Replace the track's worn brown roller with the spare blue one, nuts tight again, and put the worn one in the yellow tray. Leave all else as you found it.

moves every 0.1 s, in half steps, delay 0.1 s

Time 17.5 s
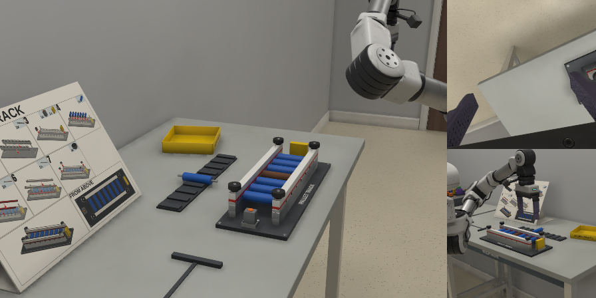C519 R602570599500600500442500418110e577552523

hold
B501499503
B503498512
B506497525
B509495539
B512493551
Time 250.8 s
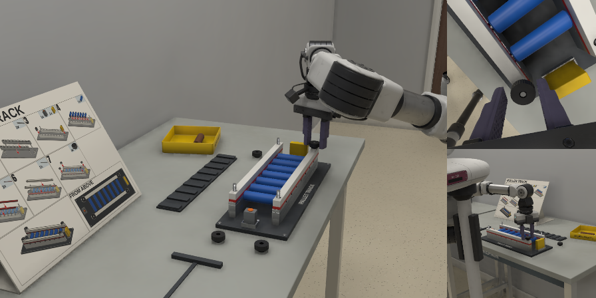C519 R558611577500600501420500560029e557551486

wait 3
R502500499498502499492
hold
hold
R502500499498550499500
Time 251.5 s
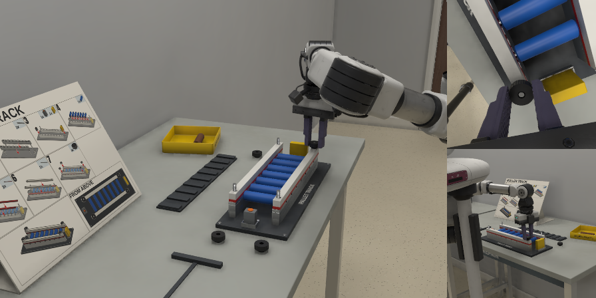C519 R558611577500600501417500556026e557551487

R502500499498600499500
R501500498498628499500e479556502
R501500498499630498500
R501500498498630499500
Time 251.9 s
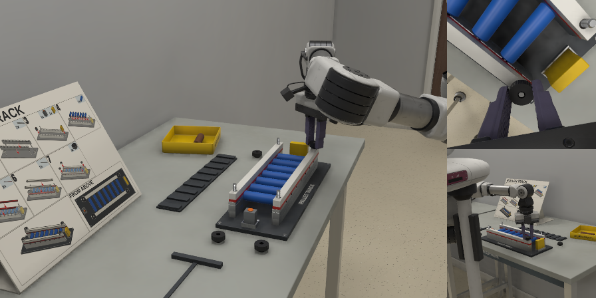C519 R558612577500600500468500595026e554560487

R501500498500628500500
R501500498500628500500
R501500498500628500500e498512501
R501500498500628500500
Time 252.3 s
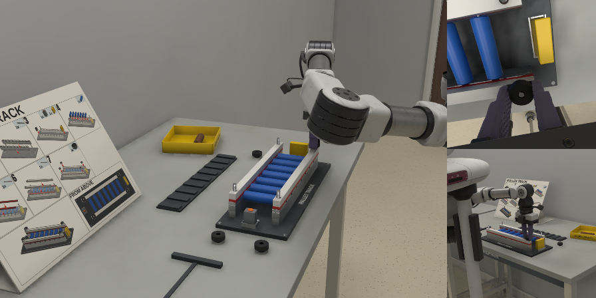C519 R558612577500600500554500584026e552566488

R503500497500626500500e504494495
R503500497500626500500
R503500497498628499500e498506499
R503500497498628499500e500498500
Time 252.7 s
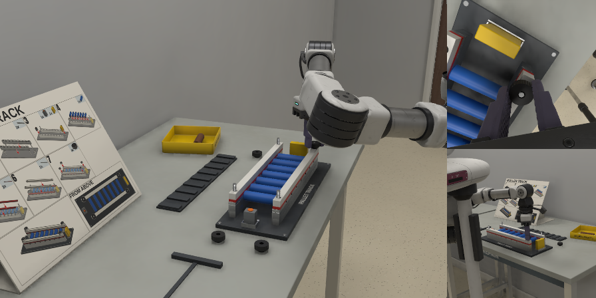C519 R559612577500600500599500513026e551568488

R503502497500628500500e501498502
R503500497500628500500e505486497
R503500497499628502500
R502500499499628502500e500500500
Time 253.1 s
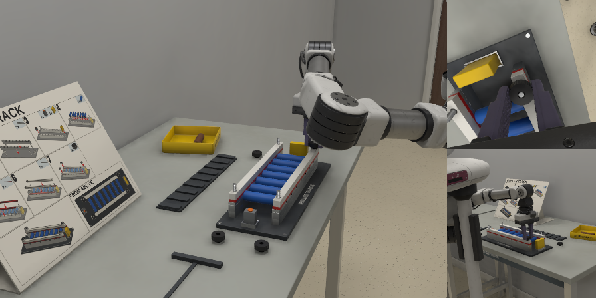C519 R559612577500600500572500431026e552566488

R502500499500628500500e500502500
R503500497500628500500e500504500
R503500497500628500500e502496499
R503500497498628499500
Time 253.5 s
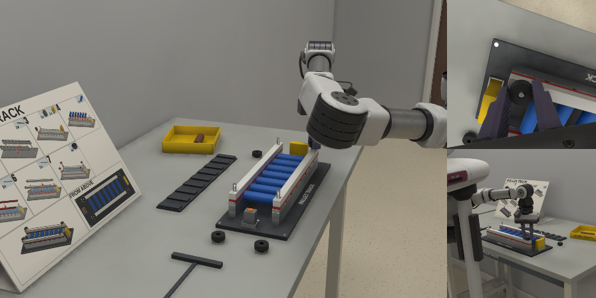C519 R559612577499600501492501400026e552567488

R503500497498626499500e502490499
R503500497498628499500e501496498
R503500497498620499515
R503500497498582499511
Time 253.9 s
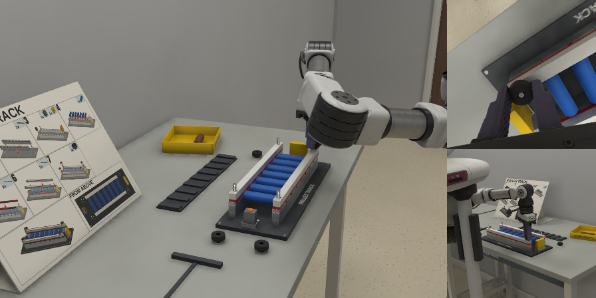C519 R558612577500600501418500443026e551568488

R503500497500538500500
hold
hold
hold
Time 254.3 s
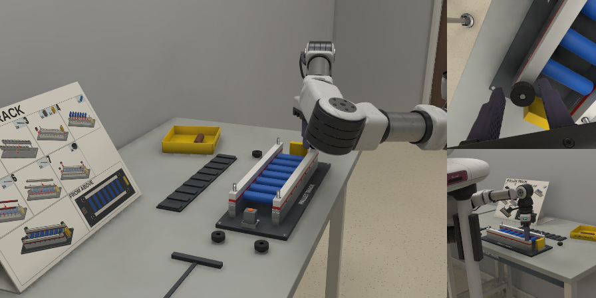C519 R559612577500600501406500467039e551570488

hold
hold
hold
R500500500500452500500
R500500500500402500500
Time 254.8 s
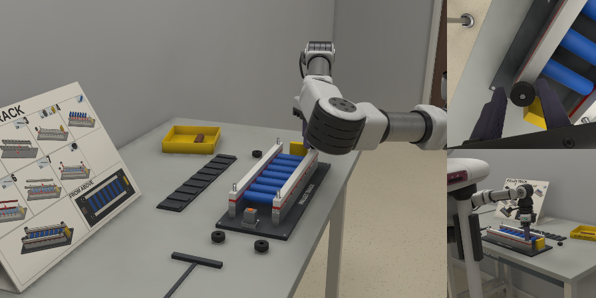C519 R559612577500600501406500465037e551569488

R500500500498374499500
R500500500500374500500
R498500499500374500500
R498500499500372500500
